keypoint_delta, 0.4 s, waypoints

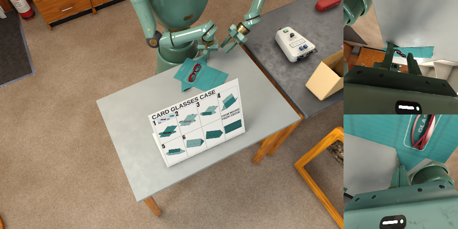R 134 1185 1011, 0 100 0, -100 0 1, 0. L 233 1127 1018, -63 71 -32, 45 0 -89, 36. Base. Camera 1201, -5 88 47, 100 6 0

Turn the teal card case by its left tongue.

R506500487505500495497500504 L500500500 B500500500
